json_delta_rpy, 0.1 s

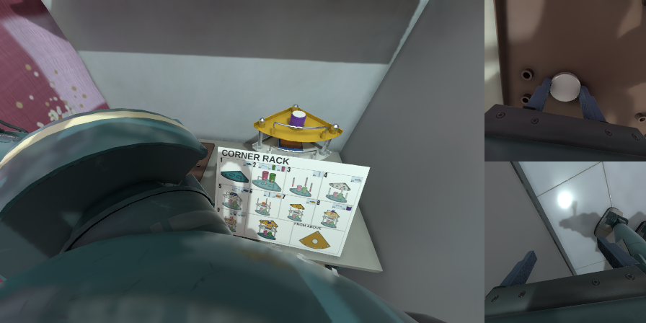R 32 -377 443, 1 -3 -100, -53 85 -3, 110. L 60 563 820, 0 0 -100, 73 68 0, 51. Base. Head 52 46. Camera 79 63 1388, 43 55 -72, 78 -62 0

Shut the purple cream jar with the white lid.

{"left": {"position": {"x": -0.2, "y": 1.3, "z": 9.9}, "grip": 0.40}}
